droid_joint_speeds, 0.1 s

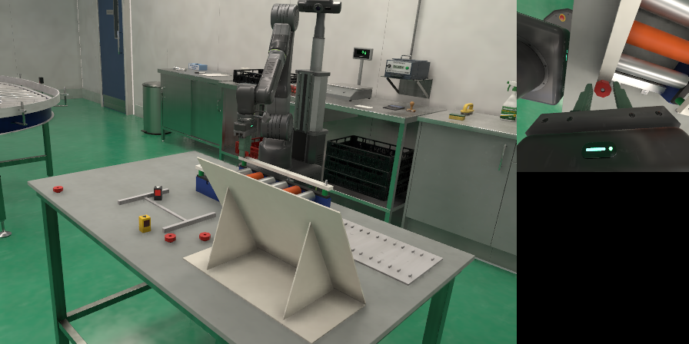R joints -28 7 125 1 48 -84, 295 54 117, -1 1 -100, 93 37 0, 38. Torso joints 456. Base. Camera 1420 1218 569, -68 -66 -31, -71 71 6

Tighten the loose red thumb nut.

[-0.02, 0.03, -0.01, -0.01, 0.02, -0.82, 0.79, 0.000, 0.000, 0.000, 0.00]
